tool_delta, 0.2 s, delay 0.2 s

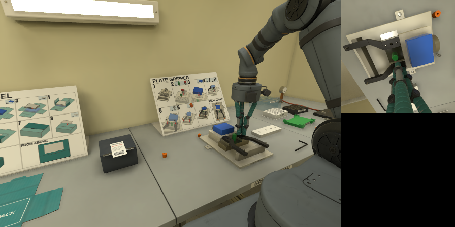R 281 309 608, 0 100 0, -79 0 62, 8. Base. Camera 1222, -1 34 94, 100 4 0

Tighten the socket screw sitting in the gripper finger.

R500499498500500538492 B500500500
